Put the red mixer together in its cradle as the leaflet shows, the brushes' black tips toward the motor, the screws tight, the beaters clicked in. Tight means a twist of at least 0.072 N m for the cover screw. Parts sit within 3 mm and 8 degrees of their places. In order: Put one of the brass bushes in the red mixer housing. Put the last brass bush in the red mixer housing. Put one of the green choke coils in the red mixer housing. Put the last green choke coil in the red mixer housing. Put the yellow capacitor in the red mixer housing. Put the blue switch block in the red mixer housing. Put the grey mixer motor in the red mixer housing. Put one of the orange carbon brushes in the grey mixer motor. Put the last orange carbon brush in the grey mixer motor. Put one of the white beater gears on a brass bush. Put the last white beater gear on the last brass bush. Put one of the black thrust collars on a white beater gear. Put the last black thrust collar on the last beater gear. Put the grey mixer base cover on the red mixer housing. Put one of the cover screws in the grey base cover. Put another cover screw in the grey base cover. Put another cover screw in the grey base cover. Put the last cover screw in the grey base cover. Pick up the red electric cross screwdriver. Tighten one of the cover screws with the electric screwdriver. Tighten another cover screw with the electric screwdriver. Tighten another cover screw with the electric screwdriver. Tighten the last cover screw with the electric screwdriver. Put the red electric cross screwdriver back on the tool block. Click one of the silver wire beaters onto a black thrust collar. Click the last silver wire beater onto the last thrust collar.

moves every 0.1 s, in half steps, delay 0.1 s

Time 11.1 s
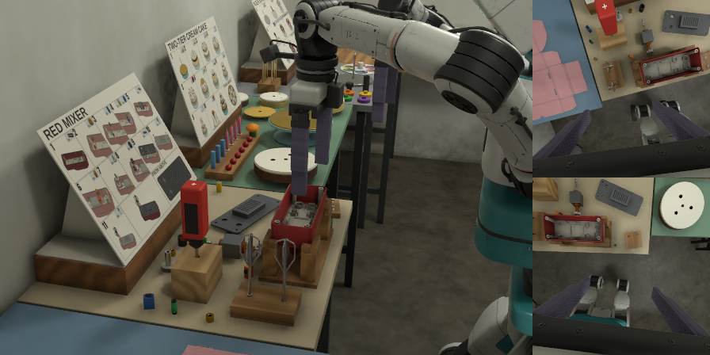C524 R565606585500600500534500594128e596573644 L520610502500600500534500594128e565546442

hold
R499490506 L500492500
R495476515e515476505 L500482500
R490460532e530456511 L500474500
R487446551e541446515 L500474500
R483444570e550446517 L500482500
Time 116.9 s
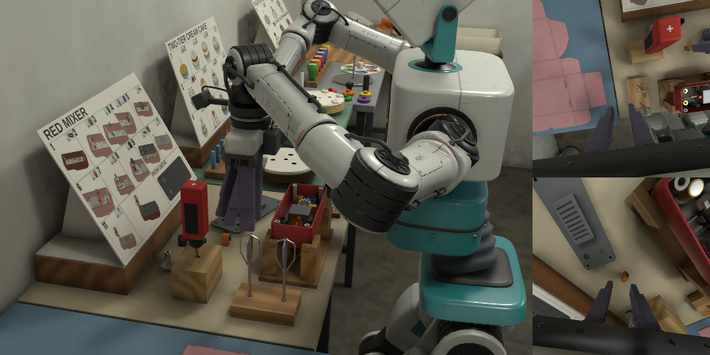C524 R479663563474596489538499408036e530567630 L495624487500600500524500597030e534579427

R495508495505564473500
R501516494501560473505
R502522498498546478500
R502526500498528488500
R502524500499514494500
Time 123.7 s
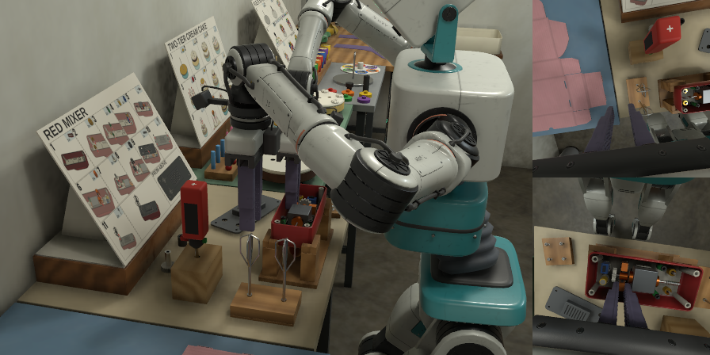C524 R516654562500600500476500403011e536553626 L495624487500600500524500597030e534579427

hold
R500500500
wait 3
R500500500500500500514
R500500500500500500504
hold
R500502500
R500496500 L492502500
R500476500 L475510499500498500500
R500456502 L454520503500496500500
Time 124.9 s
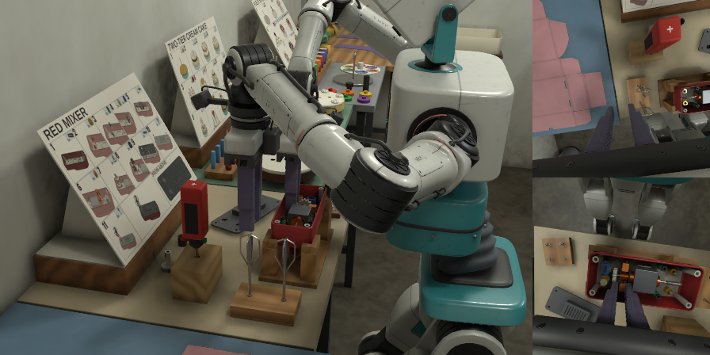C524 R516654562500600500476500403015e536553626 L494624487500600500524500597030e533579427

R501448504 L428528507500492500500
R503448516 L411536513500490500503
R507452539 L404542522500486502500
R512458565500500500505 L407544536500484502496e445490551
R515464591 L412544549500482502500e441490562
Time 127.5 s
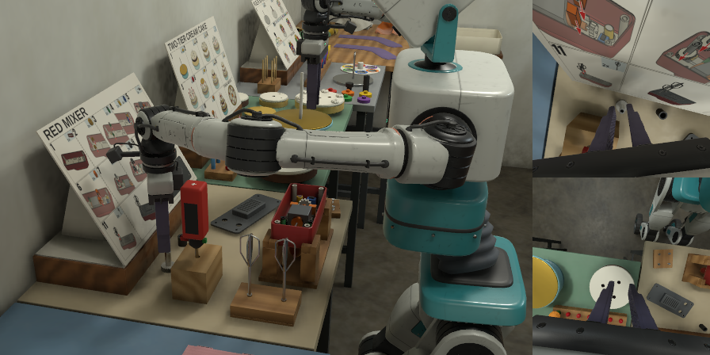C524 R531624648500600500476500403030e596571684 L450665536500600500483500599023e497586478

L500526500
L500528500
L500524500
L500516500
L500508500
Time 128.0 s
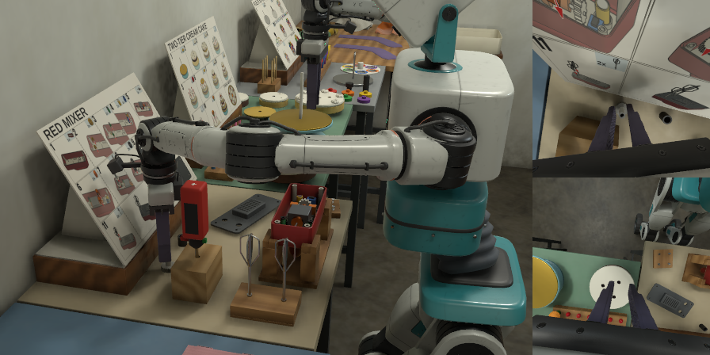C524 R531624648500600500476500403030e596571684 L450671536500600500483500599023e496589479

hold
hold
L500500500500500500477
hold
hold
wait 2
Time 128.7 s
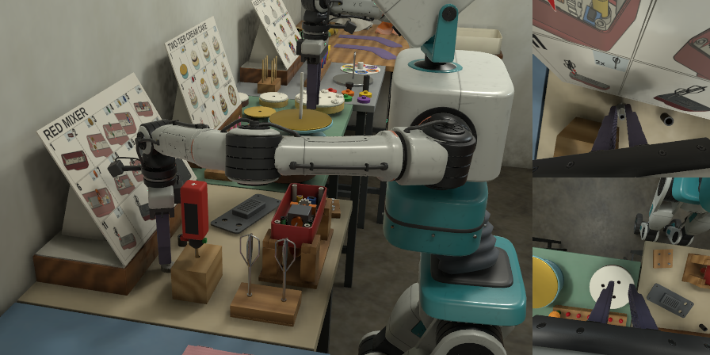C524 R531624648500600500476500403030e596571684 L450672536500600500483500599012e496589479

hold
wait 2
L500478500500502500500
L500452500502504500500
L500422500502512502500e505458493
L502404502500522500500
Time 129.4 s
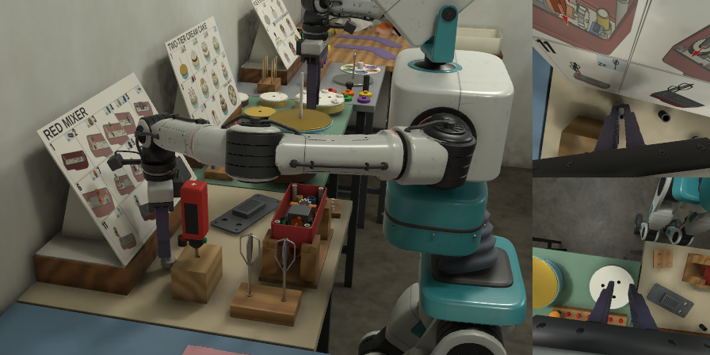C524 R531624648500600500476500403030e596571684 L450665536500600501485499599012e497585477

L507392505498530500500
L514396508500534500500
L525414514500532500500
L539436521498530498500e507466507
L561460533498534498500e508472500
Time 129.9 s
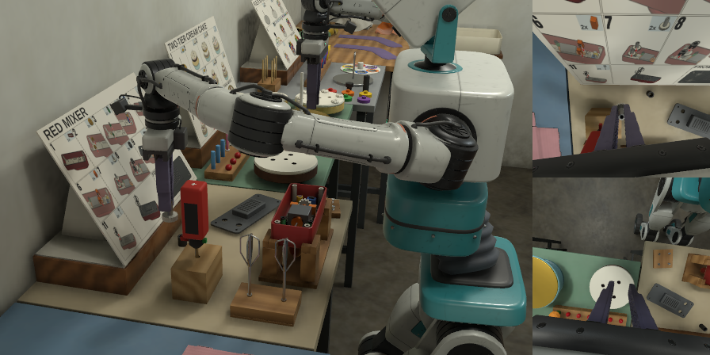C524 R531624648500600500476500403030e596571684 L454639538499600501513499599012e499574478

L585476539500538500500e507478495
L600488536500538500500e508486486
L609494528500536498500e506490487
L613500515500532498500e507490482
L615502503502526498500e510490476
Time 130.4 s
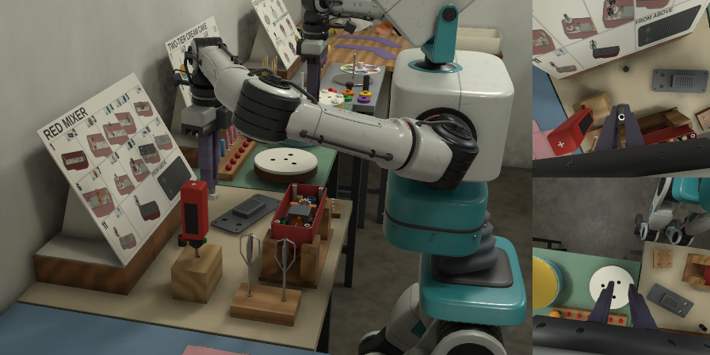C524 R531624648500600500476500403030e596571684 L479634547499600500546501589012e501569474

L616500488502516498500e513490471
L616500476499508496500e514488467
L609502463
L600504457
L580508460
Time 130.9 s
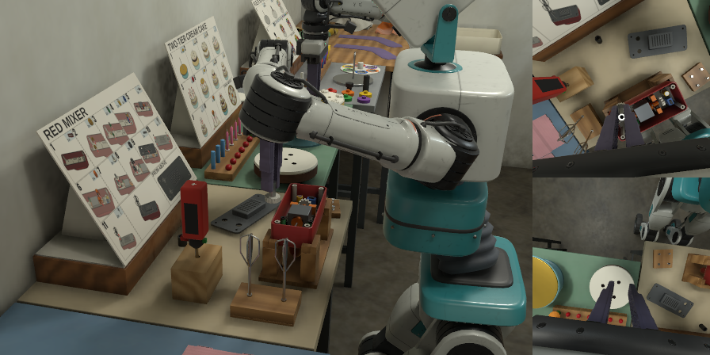C524 R531624648500600500476500403030e596571684 L509635541499600500556501583012e505566465

L557512469
L531520480500498498500
L515528491
L504520499
L500506500
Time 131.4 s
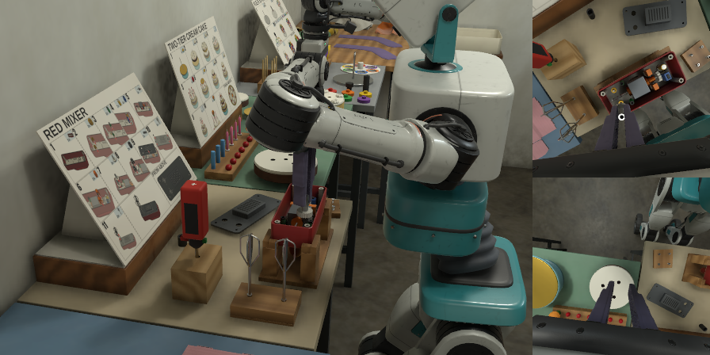C524 R531624648500600500476500403030e596571684 L520640535500600500555500583012e506568462

L500500500
hold
hold
L498500500
L498504498
L498512498
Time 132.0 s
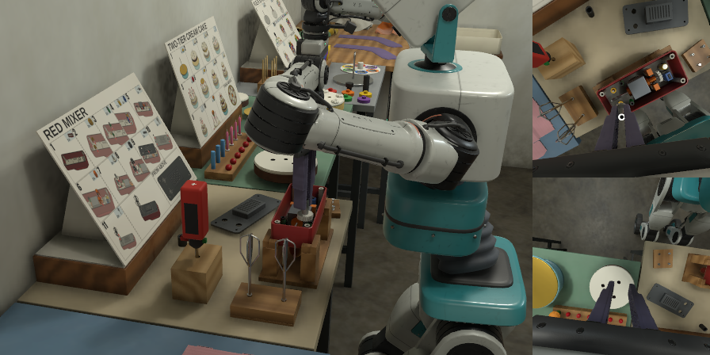C524 R531624648500600500476500403030e596571684 L520640535500600500555500583012e506568461

L500522498
L500526500
L500526500e496506503
L500516500
hold
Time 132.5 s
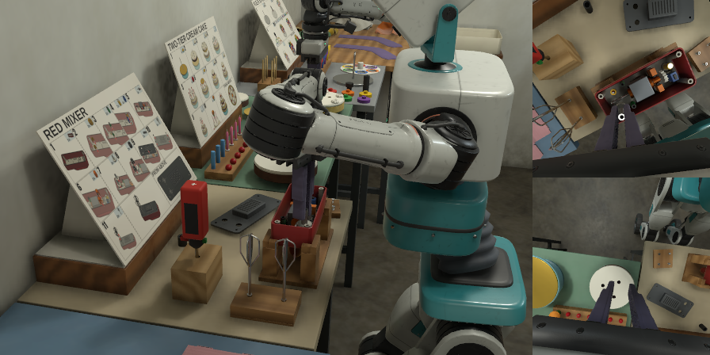C524 R531624648500600500476500403030e596571684 L519646535500600500555500583012e505571462

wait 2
L500502500
L500506500
L500510500
L500512502
L500512500
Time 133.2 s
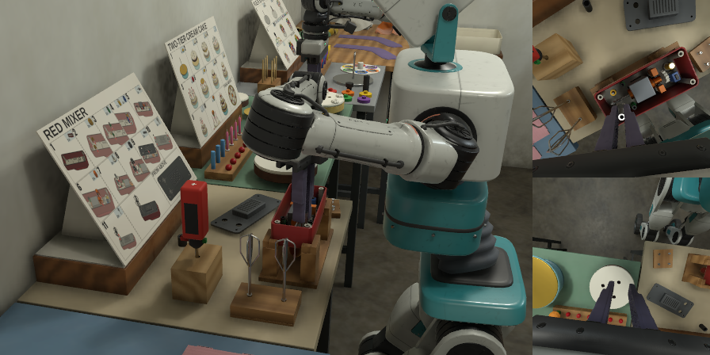C524 R531624648500600500476500403030e596571684 L519648535500600500555500583012e505572462

L500510500
L500508500
hold
hold
L500500500
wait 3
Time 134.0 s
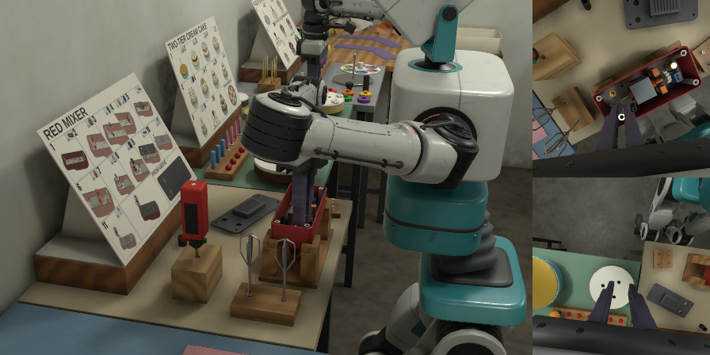C524 R531624648500600500476500403030e596571684 L519649535500600500555500583012e504572462

L500500500500500500514
L500500500500500500505
hold
hold
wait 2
R492502500 L500494500
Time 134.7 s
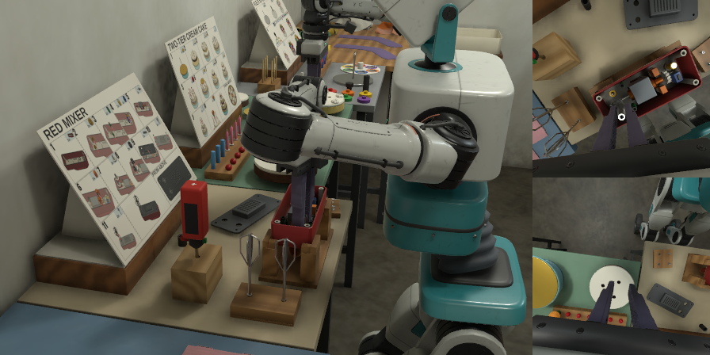C524 R531624648500600500476500403030e596571684 L519649535500600500555500583017e504572462

R475508495500496502500 L500476500
R451518491501492504500 L497460496
R424526486501488508500 L492450487
R403532484502484510500 L484448468500500498503
R394534479503478514500e430480477 L471450442
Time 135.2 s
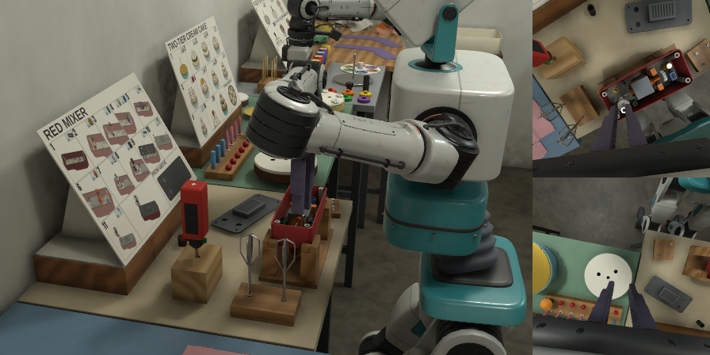C524 R518629645497600500483500401030e588568682 L518640533500600500555500583017e506569460

R390536478501474516500e432488476 L458454420500500500509
R390538478499472518500e435500478 L452460407
R388540480500470520500e439510479 L449466402498500500504
R388540478500468520500e443516480 L448472398498500500500
R390540478498468521500e443520478 L448476398
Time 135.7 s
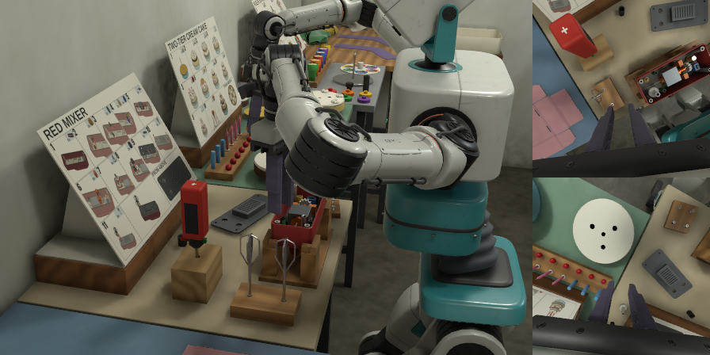C524 R489639640483599498508500400030e569566675 L507629510500600501555499583030e520573439

R392542476496468521500 L449480402
R392546478495470519500 L455484415
R394550479495474517500 L465488435
R403552480497478515500 L478494459
R417554483496484513500 L488498482
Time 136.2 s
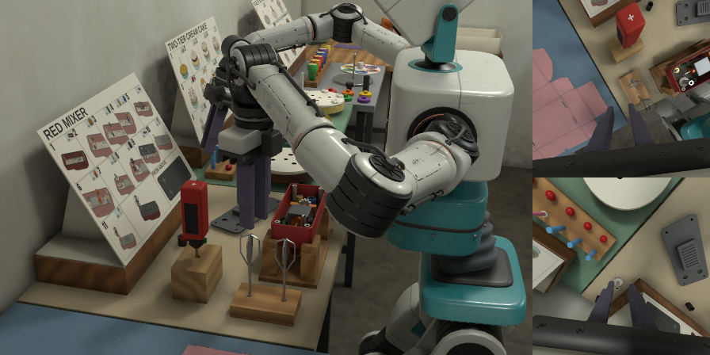C524 R458653632470594488536500407030e548577665 L495624487500600501555499583030e533581427

R439552487498488511500
R466546494 L500500500
R487532498499498504500
R496516501
hold
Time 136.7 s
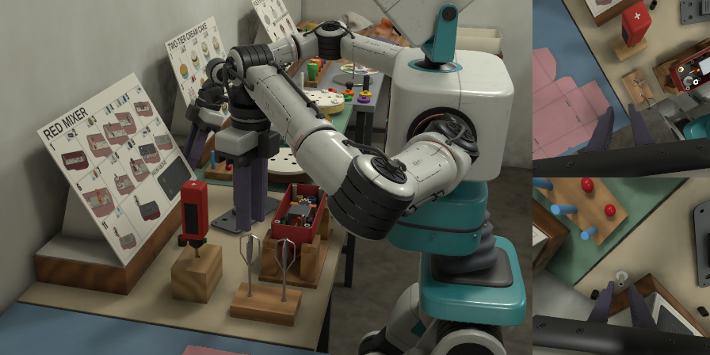C524 R449664631466593484542500409030e543585661 L495624487500600500555500583030e533581427

hold
hold
R500508500
R500518500
R500526500
R500528500
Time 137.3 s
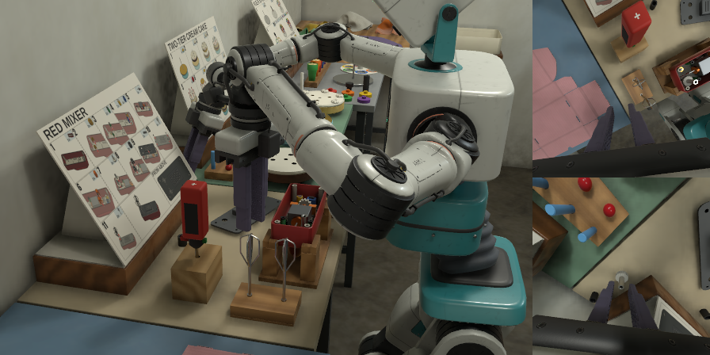C524 R449666631466593484542500409030e543586662 L495624487500600500555500583030e533581427

R500524500
R500516500
hold
R500502502
R500500500500498500470
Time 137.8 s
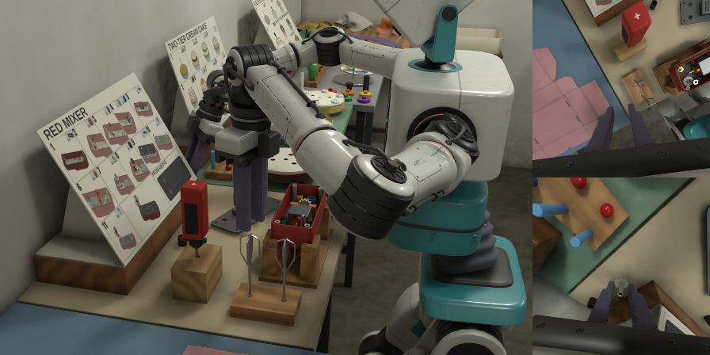C524 R449671631466593484542500409030e542588661 L495624487500600500555500583030e533581427

hold
R500500500500500500500
hold
hold
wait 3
R500478500
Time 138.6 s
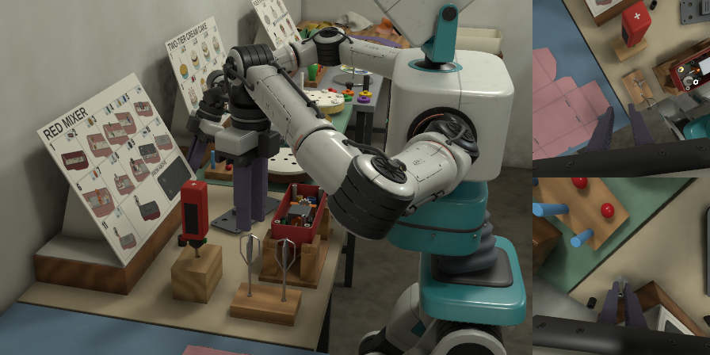C524 R449671631466593484542500409012e542589661 L495624487500600500555500583030e533581427

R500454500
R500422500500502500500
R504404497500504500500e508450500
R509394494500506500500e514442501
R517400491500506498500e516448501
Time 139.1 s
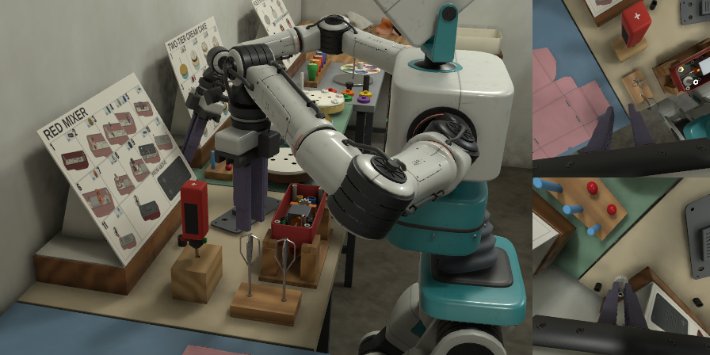C524 R450650630465592485540500408012e545578662 L495624487500600500555500583030e533581427

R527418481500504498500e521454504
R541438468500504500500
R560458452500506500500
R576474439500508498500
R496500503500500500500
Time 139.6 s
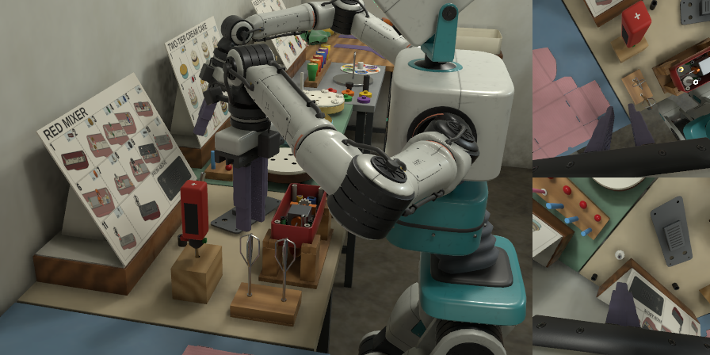C524 R461635622464592487535500406000e551568664 L495624487500600500555500583030e533581427

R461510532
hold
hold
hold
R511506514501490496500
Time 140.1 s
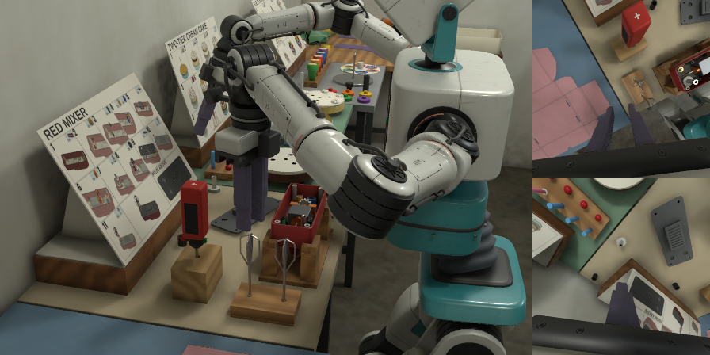C524 R459635624464592487536500407000e551569664 L495624487500600500555500583030e533581427

R524514528504478491514
R526532528508464486512
R522552518511452482527
R516566511518440476500
R514570510522432477520
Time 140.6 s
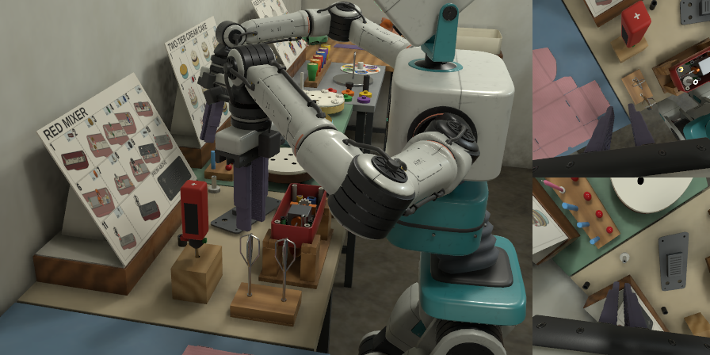C524 R465646629484598486568500426012e547575663 L495624487500600500555500583030e533581427

R512574508525432481500
R508576511525438483500
R505566507519458490500e469518467
R503550504509478496500
R500526502504490499500
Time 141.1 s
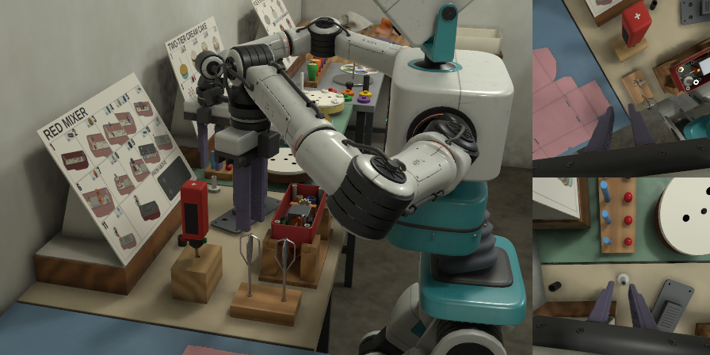C524 R467664631500600499593500464031e537582654 L495624487500600500555500583030e533581427

hold
hold
hold
R507502505
R512506508500502500500
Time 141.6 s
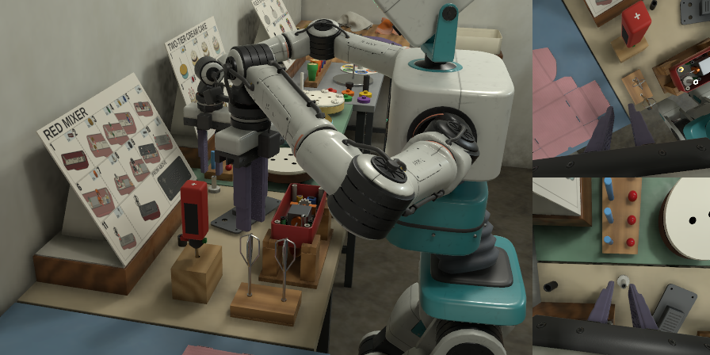C524 R467665631500600500594500466031e537582653 L495624487500600500555500583030e533581427

R509510506
R505514503
R502522502
R500528502
R500524502
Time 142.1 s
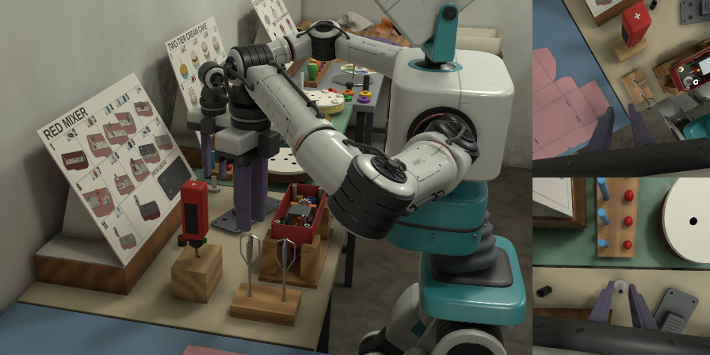C524 R468670633500600500594500465031e538584655 L495624487500600500555500583030e533581427

R500516500
hold
hold
R500500500500500500470
hold
hold
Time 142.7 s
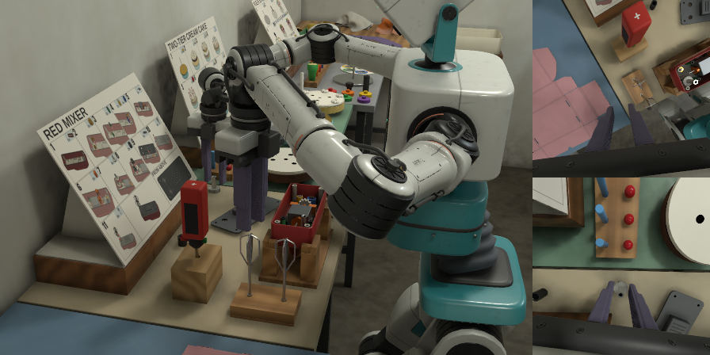C524 R468672633500600500594500465031e537585655 L495624487500600500555500583030e533581427

hold
hold
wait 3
R500478498
R501454496500504500500
R506428489500510500500
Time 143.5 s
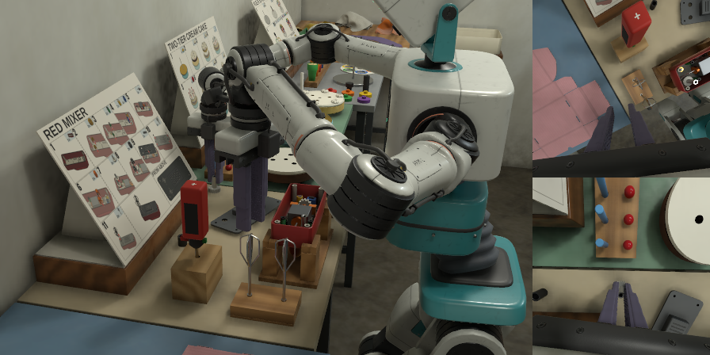C524 R468669633500600500594500465012e538583655 L495624487500600500555500583030e533581427

R512412475500514500500
R520408455500520500500
R530414435500526500500
R536428420500530498500
R540444411500532498500e502454477
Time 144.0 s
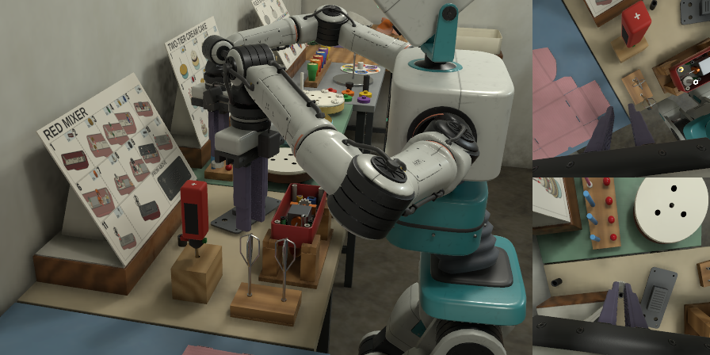C524 R473648623499600500587501451012e541573655 L495624487500600500555500583030e533581427

R545458404500534498500e499456472
R546466400500536500500e496460468
R546474398498536500500e493464463
R546480398498538498500
R547488395498538498500
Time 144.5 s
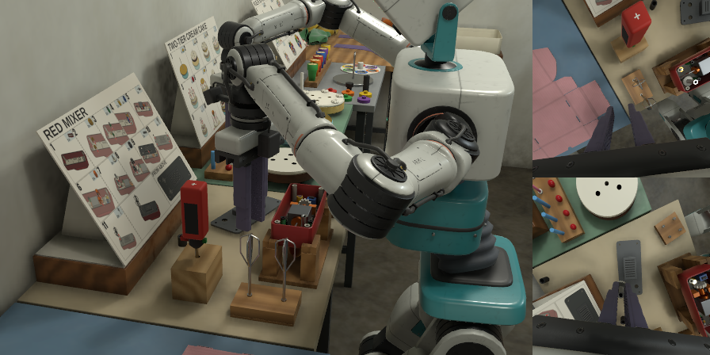C524 R485637597499600501567501426012e540561647 L495624487500600500555500583030e533581427

R547492393498538500500
R547496395500538500500
R547500395500536500500
R547502395498534500500
R545504396498530500500e494478424
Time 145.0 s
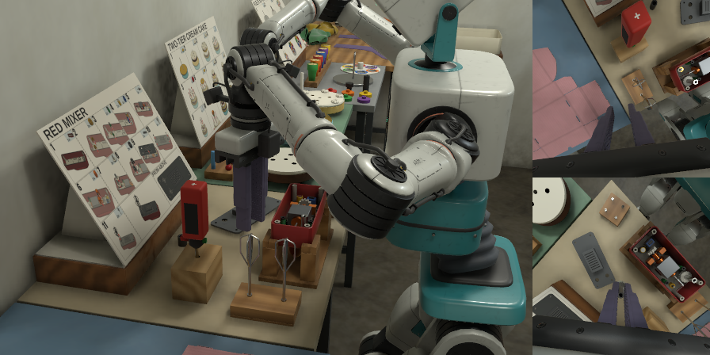C524 R498635569500600501537501407012e537554631 L495624487500600500555500583030e533581427

R546506398498526498500e497482417
R544506400498524500500e499488419
R537508418498518500500
R527510438500510500500
R517516462498506500500
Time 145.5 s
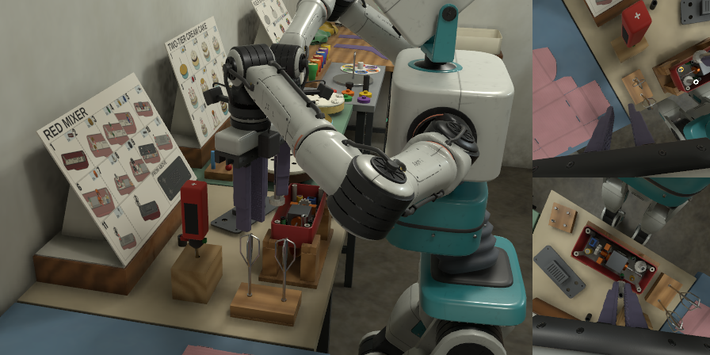C524 R511637541500600501513501401012e536550607 L495624487500600500555500583030e533581427

R508518480498504500500
R503512493
hold
hold
hold
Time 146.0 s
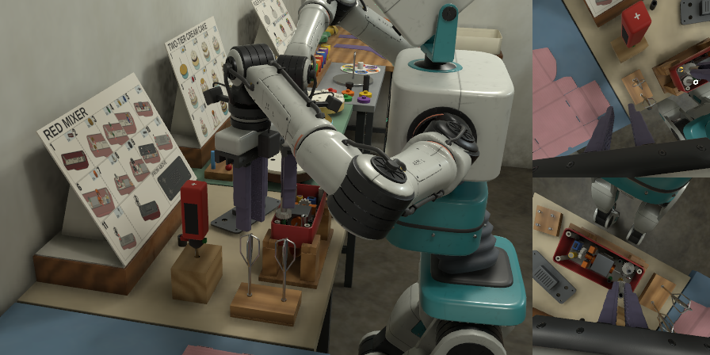C524 R512640537500600500511500401012e535551605 L495624487500600500555500583030e533581427

R502502502
R502504502
R502512502500498500500
R500522500
R500526500
R500524500
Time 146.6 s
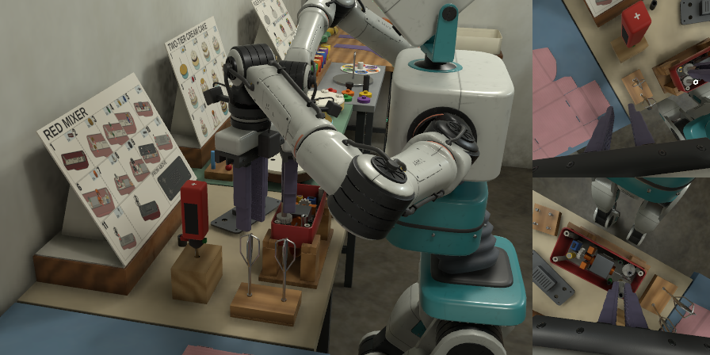C524 R513643537500600500512500401012e535552605 L495624487500600500555500583030e533581427

R500516500
hold
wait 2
R500502500
R500506500
R502510500
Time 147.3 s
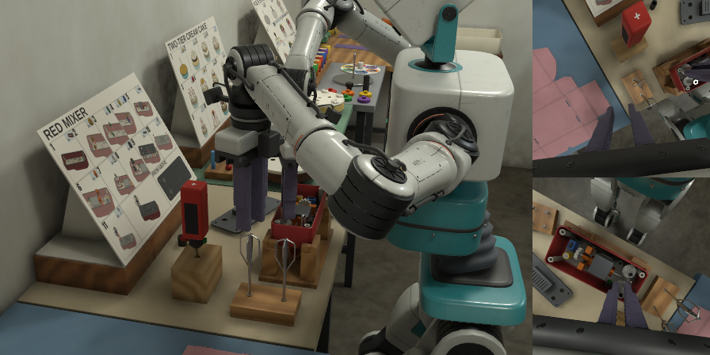C524 R513646537500600500512500401012e534553605 L495624487500600500555500583030e533581427

R500510500
R500510500
R500512500
R500510500
hold
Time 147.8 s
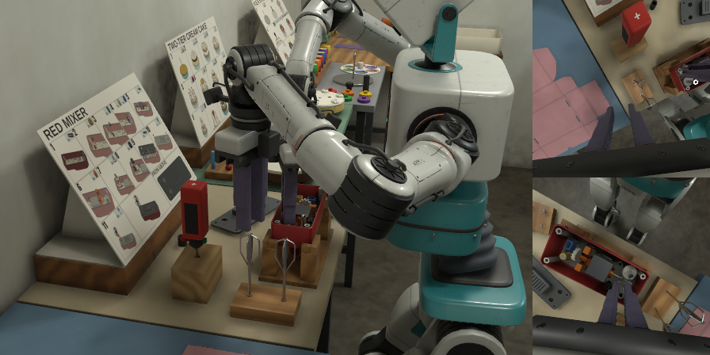C524 R513649537500600500512500401012e533554604 L495624487500600500555500583030e533581427

hold
R500500500
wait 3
R500500500500500500514
R500500500500500500505
hold
hold
R500494500
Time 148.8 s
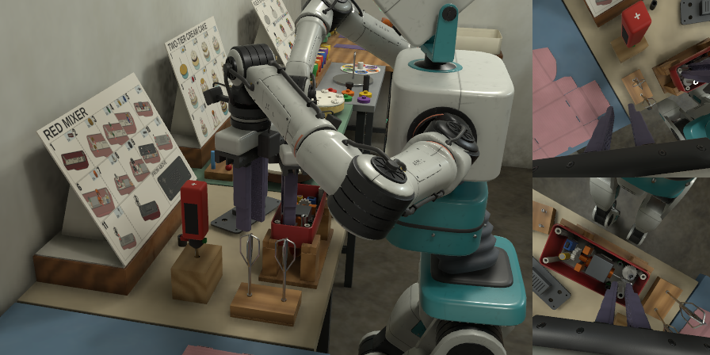C524 R513649537500600500512500401017e533554604 L495624487500600500555500583030e533581427

R500478500
R499466506
R501468518
R504478540
R502486567501500504500
